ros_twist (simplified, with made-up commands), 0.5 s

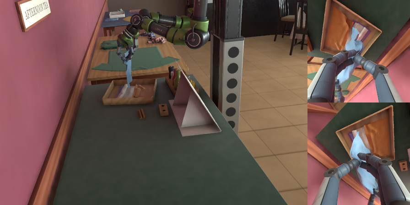R 445 -197 266, 22 9 -97, -87 46 -16, 0, tips 0 -6 142, 12 5 144, -12 6 144. L 485 -28 270, 16 -24 -96, 97 22 10, 0, tips 0 -2 143, 12 -14 146, -12 -18 145. Base. Camera 467 1622 743, -7 -90 -42, -99 11 -7

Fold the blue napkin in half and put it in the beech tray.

right_twist: {linear: {x: 0.008, y: -0.006, z: -0.062}, angular: {x: 0.01, y: 0.04, z: -0.03}}
right_gripper: {position: 0.000}
right_thumb: {thumb_x: 0.000, thumb_y: 0.000, thumb_z: 0.000}
right_index: {index_x: 0.000, index_y: 0.000, index_z: 0.000}
right_middle: {middle_x: 0.000, middle_y: 0.000, middle_z: 0.000}
left_twist: {linear: {x: 0.011, y: -0.007, z: -0.055}, angular: {x: 0.00, y: 0.02, z: -0.04}}
left_gripper: {position: 0.000}
left_thumb: {thumb_x: 0.000, thumb_y: 0.000, thumb_z: 0.000}
left_index: {index_x: 0.000, index_y: 0.000, index_z: 0.000}
left_middle: {middle_x: 0.000, middle_y: 0.000, middle_z: 0.000}
cmd_vel: {linear: {x: 0.000, y: 0.000}, angular: {z: 0.000}}
